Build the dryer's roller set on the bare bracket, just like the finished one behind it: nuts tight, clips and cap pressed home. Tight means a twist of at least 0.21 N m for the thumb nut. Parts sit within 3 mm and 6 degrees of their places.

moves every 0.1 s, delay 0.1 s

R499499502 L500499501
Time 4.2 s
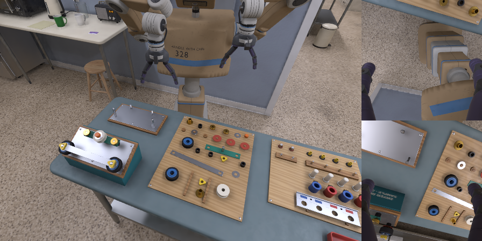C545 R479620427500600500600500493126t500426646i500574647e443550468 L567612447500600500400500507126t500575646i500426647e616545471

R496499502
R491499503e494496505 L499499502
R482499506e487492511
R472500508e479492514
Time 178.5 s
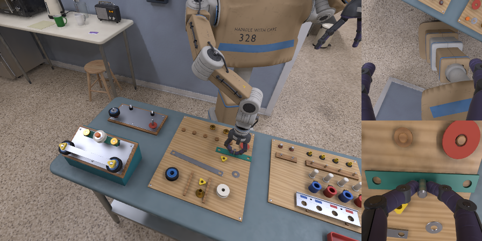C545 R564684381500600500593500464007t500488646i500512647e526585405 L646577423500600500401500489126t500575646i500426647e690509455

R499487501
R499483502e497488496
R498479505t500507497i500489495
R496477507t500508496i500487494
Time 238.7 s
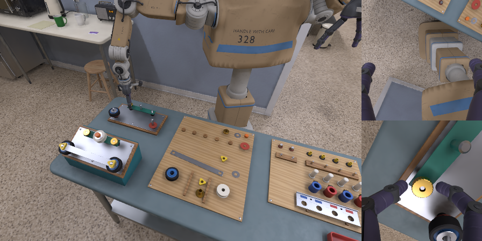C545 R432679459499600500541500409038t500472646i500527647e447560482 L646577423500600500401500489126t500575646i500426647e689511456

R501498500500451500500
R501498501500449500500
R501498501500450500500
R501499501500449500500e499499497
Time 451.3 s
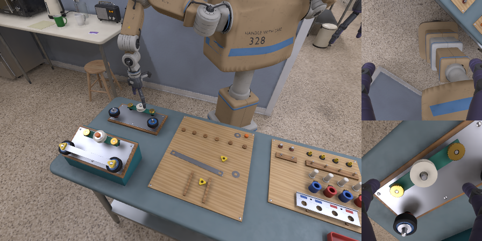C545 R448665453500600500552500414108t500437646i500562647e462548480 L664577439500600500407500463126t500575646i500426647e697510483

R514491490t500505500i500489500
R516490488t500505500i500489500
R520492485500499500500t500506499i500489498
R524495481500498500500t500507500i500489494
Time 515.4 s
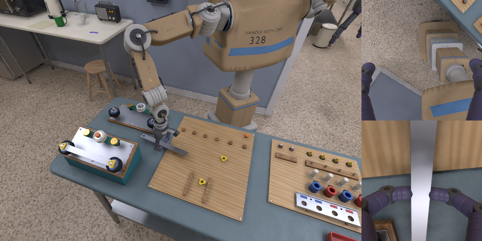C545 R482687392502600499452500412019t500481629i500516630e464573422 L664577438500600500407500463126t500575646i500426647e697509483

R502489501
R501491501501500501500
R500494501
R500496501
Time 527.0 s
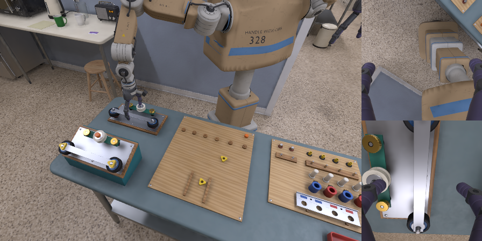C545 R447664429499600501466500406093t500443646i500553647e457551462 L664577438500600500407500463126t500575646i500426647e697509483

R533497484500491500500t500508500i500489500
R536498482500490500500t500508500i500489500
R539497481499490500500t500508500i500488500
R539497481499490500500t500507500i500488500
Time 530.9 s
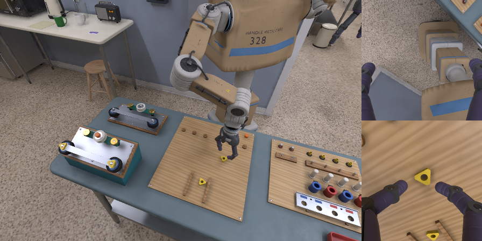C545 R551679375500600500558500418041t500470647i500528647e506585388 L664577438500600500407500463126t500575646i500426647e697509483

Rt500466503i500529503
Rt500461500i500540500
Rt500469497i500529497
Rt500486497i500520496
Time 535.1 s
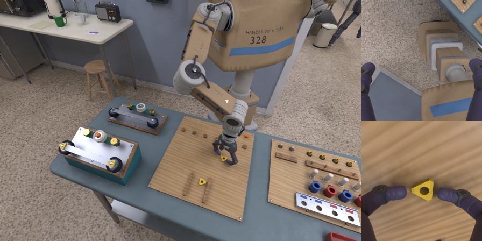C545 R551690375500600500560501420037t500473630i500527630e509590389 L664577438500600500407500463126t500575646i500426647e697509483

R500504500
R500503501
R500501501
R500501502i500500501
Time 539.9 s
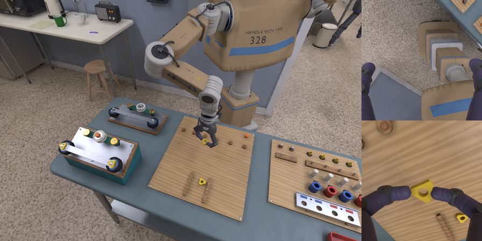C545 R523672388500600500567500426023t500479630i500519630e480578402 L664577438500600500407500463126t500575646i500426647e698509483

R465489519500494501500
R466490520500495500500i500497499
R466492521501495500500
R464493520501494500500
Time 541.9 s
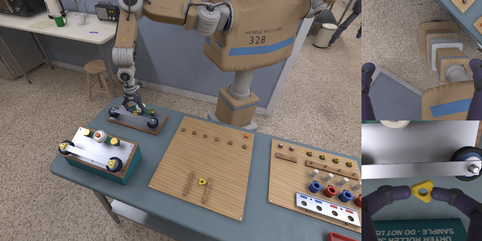C545 R440667429500600500591500459023t500479630i500519630e457554461 L664577438500600500407500463126t500575646i500426647e697509483

R464499518500494500500
R465500518500494501500
R467500518500496501500
R470500516500498501500
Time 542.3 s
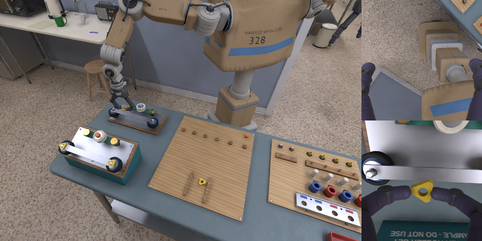C545 R427668436500600500594500466023t500479630i500519630e456556460 L664577438500600500407500463126t500575646i500426647e697509483

R474500514
R477502512
R481504510t500502499i500497499
R485505508t500502499i500497499
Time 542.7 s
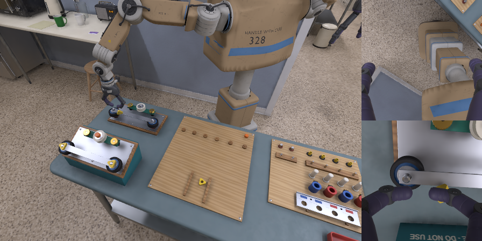C545 R416669441500600500594500467018t500481629i500516629e456560458 L664577438500600500407500463126t500575646i500426647e697509483

R505496499500500500500t500504501i500497501
Rt500504501i500497501
R506496500t500504501i500497501
Rt500504501i500496501
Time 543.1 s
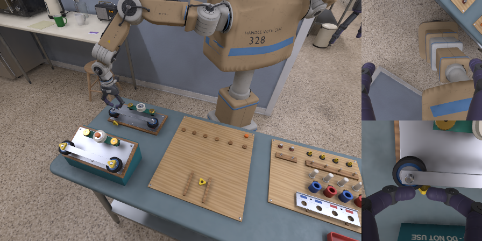C545 R417669440500600500594500467010t500485630i500512630e456559458 L664577438500600500407500463126t500575646i500426647e697509483

Rt500504500i500496500
Rt500504500i500495500
Rt500504500i500495500
Rt500504500i500495500
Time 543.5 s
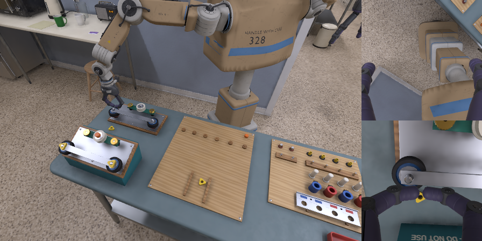C545 R417669440500600500594500467001t500490630i500507630e456559458 L664577438500600500407500463126t500575646i500426647e697509483

Rt500504500
Rt500504500i500498500
Rt500502498i500496498e500497495
Rt500503497i500492496e501494488
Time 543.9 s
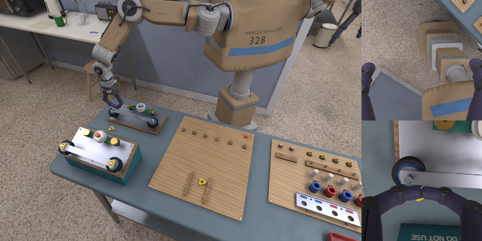C545 R417669440500600500594500466000t500493630i500506631e456558457 L664577438500600500407500463126t500575646i500426647e698509483

Rt500504496i500491494e501493485
Ri500492495e501494484
Re501495484
Re502497485
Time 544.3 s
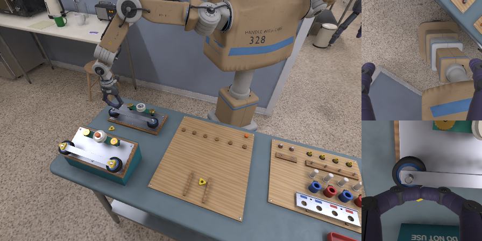C545 R417669440500600501594500467000t500493630i500504630e456555450 L664577438500600500407500463126t500575646i500426647e698509483

Re502498484
Re502500484
Re502502485
Re502503485
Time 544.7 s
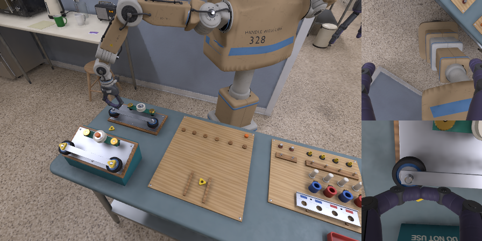C545 R417669440500600501594500467000t500493630i500504630e457555443 L664577438500600500407500463126t500575646i500426647e697509483

Re502504485
Re503506486
Re503507487
Re502507488
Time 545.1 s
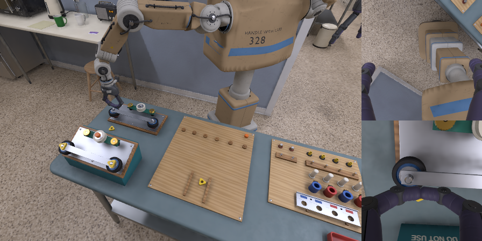C545 R417669440500600501594500467000t500493630i500504630e458557437 L664577438500600500407500463126t500575646i500426647e697510483

Re502508489
Re502509490
Re502509491
Re501508493
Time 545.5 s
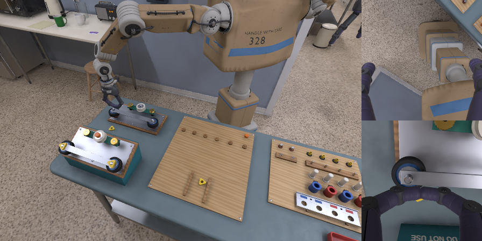C545 R417669440500600501594500467000t500493630i500504630e459560432 L664577438500600500407500463126t500575646i500426647e697509483

Le500499499
Re501508495
Le497502500
Rt500504498i500493496
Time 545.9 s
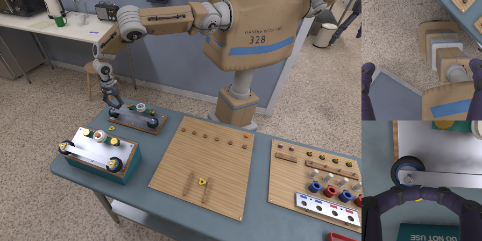C545 R417669440500600500594500466000t500493630i500504630e460562430 L664577438500600500407500463126t500575646i500426647e698509483

R500499497t500498499i500501498e501506497
R497498493t500487501i500514500
R495499488t500481501i500522500
R494499482t500483502i500520501
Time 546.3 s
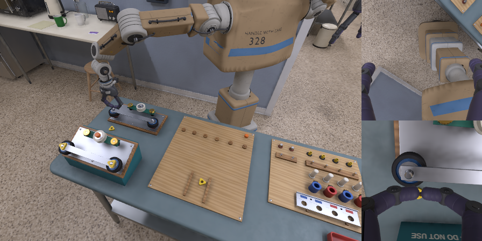C545 R415669436500600500594500466024t500478631i500519630e460564429 L664577438500600500407500463126t500575646i500426647e697509483

R494501480500501500500
R494503480
R495507481
R496511483499501501500t500500499
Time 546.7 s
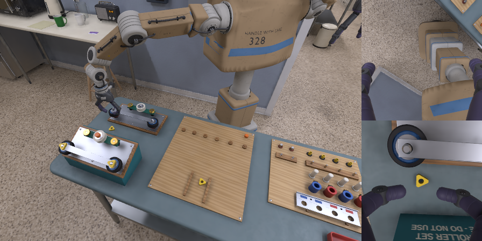C545 R413671428501600501594500466038t500472631i500527630e460567430 L664577438500600500407500463126t500575646i500426647e697509483

R498516489
R498519494
R499521498
R500518499
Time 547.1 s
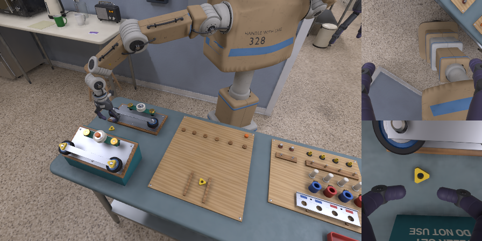C545 R412680424500600500594500465038t500472630i500527630e460576432 L664577438500600500407500463126t500575646i500426647e697509483

R500514500
R500509502
hold
hold
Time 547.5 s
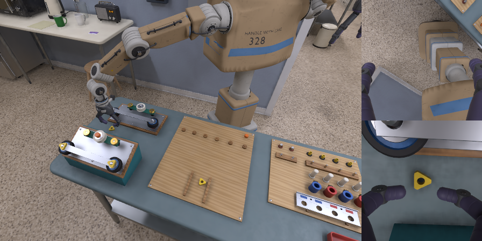C545 R412685423500600500594500465038t500472630i500527630e460581434 L664577438500600500407500463126t500575646i500426647e697509483

hold
hold
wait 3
R502498501
hold
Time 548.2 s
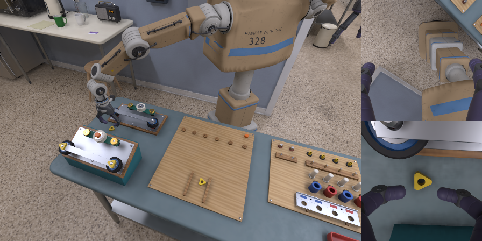C545 R412685423500600500594500465038t500472630i500527630e460580433 L664577438500600500407500463126t500575646i500426647e697509483

hold
R501499501
R501503500
R502507500
R502510499
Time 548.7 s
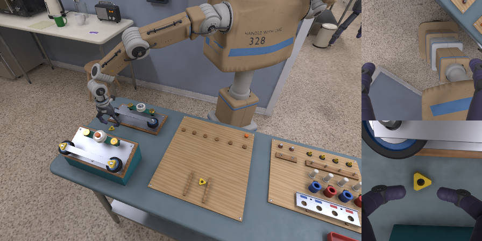C545 R412687423500600500594500465038t500472630i500527630e460582434 L664577438500600500407500463126t500575646i500426647e697509483

R501510499
R500508500
R501506502
R501503502
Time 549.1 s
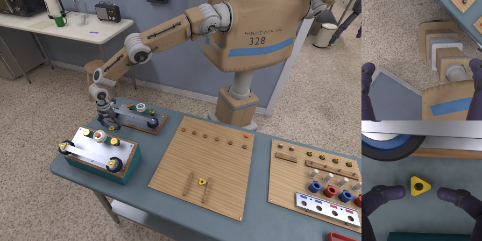C545 R412691422500600500594500465038t500472630i500527630e461588436 L664577438500600500407500463126t500575646i500426647e697509483

hold
hold
hold
R501498502t500506500i500495500
R502499502
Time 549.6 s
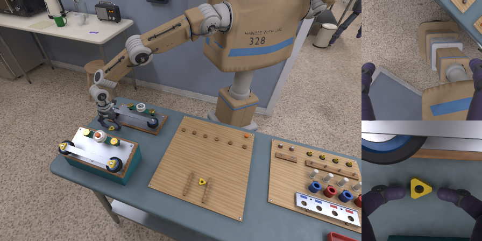C545 R412692423500600500594500465033t500475630i500525630e461589436 L664577438500600500407500463126t500575646i500426647e697509483

R502499502i500495500
Rt500502500i500495500
Rt500502499i500495500
Ri500495500
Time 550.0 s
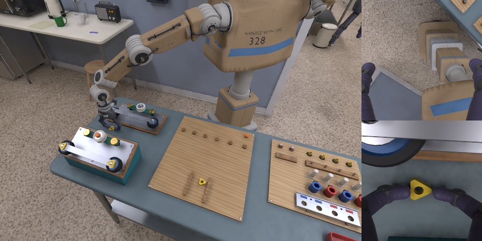C545 R412692423500600500594500465024t500479630i500520630e461589436 L664577438500600500407500463126t500575646i500426647e697509483

Rt500503500i500495500
Rt500503500i500495500
Rt500500499i500498499
Rt500502498i500495497
hold
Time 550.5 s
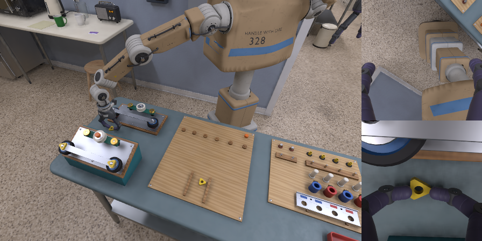C545 R412692423500600500594500465021t500479630i500517631e461589436 L664577438500600500407500463126t500575646i500426647e697509483

Rt500504499i500494498
hold
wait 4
R501496502
R501494501
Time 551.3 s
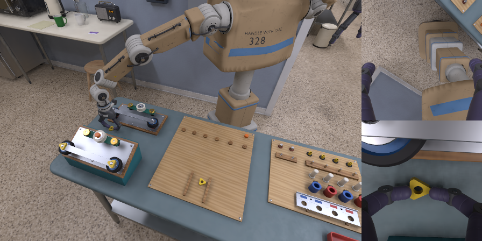C545 R412692423500600500594500465021t500479630i500517631e461588436 L664577438500600500407500463126t500575646i500426647e697509483

R500493501
R501493502
R501492501
R501492501
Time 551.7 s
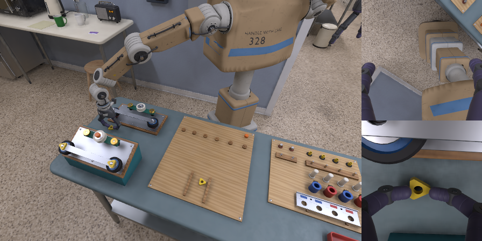C545 R412689423500600500594500465021t500479630i500517631e461585435 L664577438500600500407500463126t500575646i500426647e697509483

hold
hold
R501498501
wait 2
R501497501
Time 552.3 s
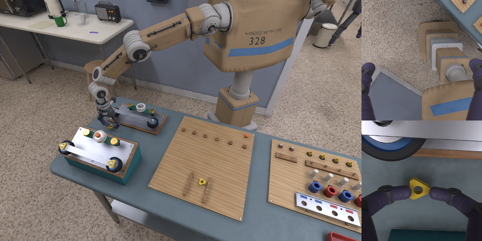C545 R412688423500600500594500465021t500479630i500517631e460584434 L664577438500600500407500463126t500575646i500426647e697509483

R501496501
R501495501
R501494501
R502492502
